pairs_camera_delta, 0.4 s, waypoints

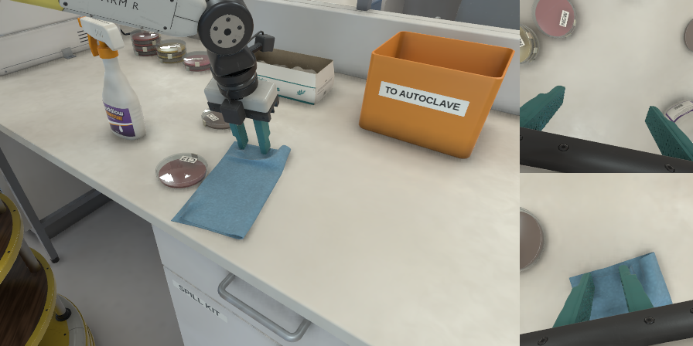R -12 -57 681, 15 57 81, 91 23 -34, 35. L -264 -374 802, 0 79 61, 17 60 -78, 110. Camera 1286, -1 -79 -61

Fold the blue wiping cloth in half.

R: position x=+0 y=-2 z=-1 rotation rx=-0.1 ry=+0.0 rz=+0.0 grip=+1 | L: position x=+0 y=+0 z=+0 rotation rx=+0.0 ry=+0.0 rz=+0.0
